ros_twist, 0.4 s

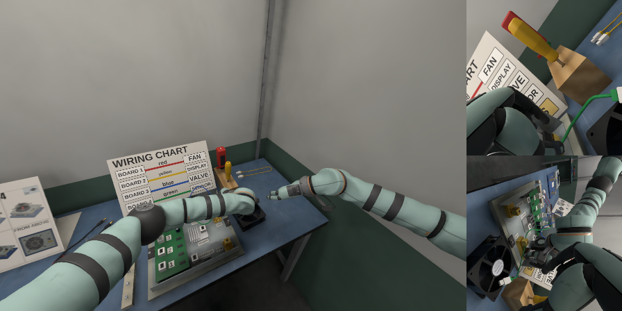R 527 -147 186, 59 24 -77, -30 95 7, 34, tips 13 7 105, 13 71 105, 6 37 62. L 582 58 74, 16 22 -96, -81 -52 -25, 17, tips 12 -19 104, 13 -60 105, 5 -37 62. Base. Camera 124 0 643, 82 3 -57, 3 -100 0

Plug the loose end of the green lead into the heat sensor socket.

right_twist: {linear: {x: 0.000, y: 0.001, z: 0.000}, angular: {x: 0.00, y: 0.00, z: 0.00}}
right_gripper: {position: 0.034}
right_thumb: {thumb_x: 0.000, thumb_y: 0.000, thumb_z: 0.000}
right_index: {index_x: 0.000, index_y: 0.000, index_z: 0.000}
right_middle: {middle_x: 0.000, middle_y: 0.000, middle_z: 0.000}
left_twist: {linear: {x: 0.009, y: 0.014, z: -0.059}, angular: {x: -0.01, y: 0.01, z: 0.01}}
left_gripper: {position: 0.019}
left_thumb: {thumb_x: 0.000, thumb_y: 0.003, thumb_z: 0.000}
left_index: {index_x: 0.000, index_y: -0.002, index_z: 0.001}
left_middle: {middle_x: 0.000, middle_y: 0.000, middle_z: 0.000}
cmd_vel: {linear: {x: 0.000, y: 0.000}, angular: {z: 0.000}}
